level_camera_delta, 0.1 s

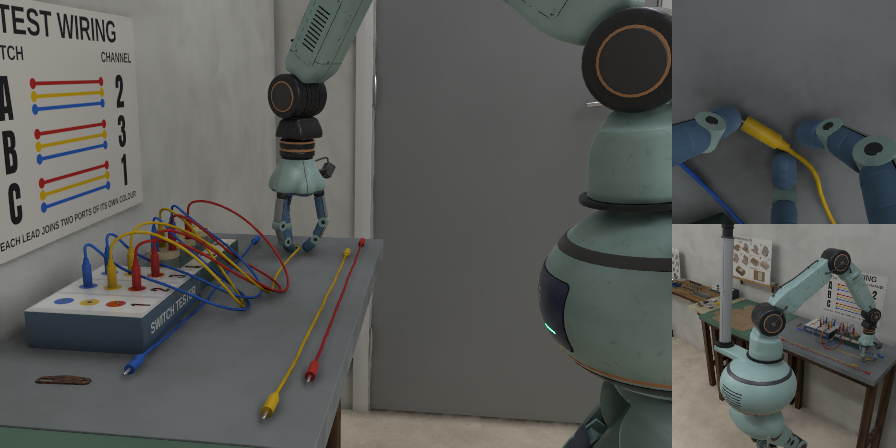R -68 290 1164, -2 100 4, 41 4 -91, 34, tips 0 -41 146, 16 9 148, -13 8 147. Base. Camera 308, 0 22 98, 100 0 0

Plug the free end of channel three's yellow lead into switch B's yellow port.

R499503499500500500496t500500500i496498499m501500500 B500500500
